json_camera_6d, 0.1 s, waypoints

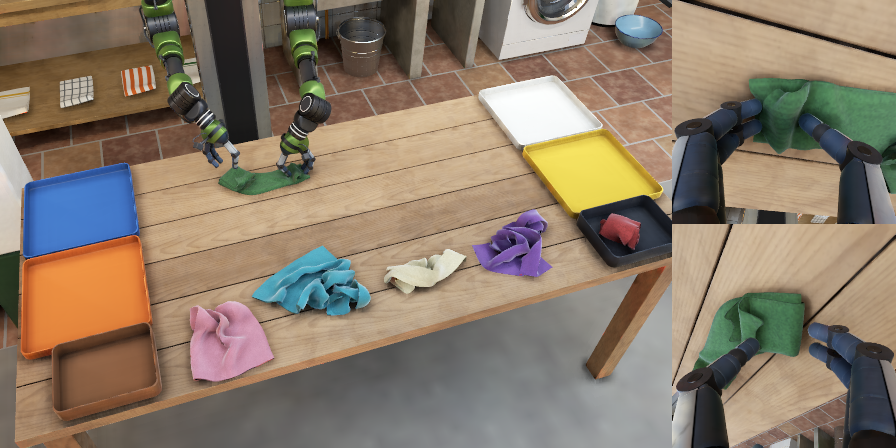R -345 -191 1960, 19 73 66, -86 -20 47, 50, tips 0 -34 146, 12 33 147, -12 33 147. L -129 -170 2005, -1 68 74, -91 30 -29, 37, tips 0 24 145, 12 -30 146, -12 -30 146. Base. Camera 1393, 0 -67 -74
{"right": {"position": [-0.345, -0.191, 1.960], "rotation": [-0.478, 0.651, -0.589, -0.858, -0.202, 0.473], "gripper": 0.050, "thumb": [0.000, -0.034, 0.146], "index": [0.012, 0.033, 0.147], "middle": [-0.012, 0.033, 0.147]}, "left": {"position": [-0.129, -0.170, 2.005], "rotation": [0.421, 0.671, -0.610, -0.907, 0.302, -0.293], "gripper": 0.037, "thumb": [0.000, 0.024, 0.145], "index": [0.012, -0.030, 0.146], "middle": [-0.012, -0.030, 0.146]}, "base": [0.000, 0.000, 0.000]}

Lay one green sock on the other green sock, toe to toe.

{"right": {"position": [-0.344, -0.191, 1.960], "rotation": [-0.478, 0.651, -0.589, -0.858, -0.203, 0.472], "gripper": 0.051, "thumb": [0.000, -0.035, 0.145], "index": [0.012, 0.033, 0.146], "middle": [-0.012, 0.034, 0.146]}, "left": {"position": [-0.134, -0.169, 2.004], "rotation": [0.421, 0.671, -0.610, -0.907, 0.302, -0.293], "gripper": 0.028, "thumb": [0.000, 0.018, 0.144], "index": [0.012, -0.025, 0.146], "middle": [-0.012, -0.025, 0.146]}, "base": [0.000, 0.000, 0.000]}
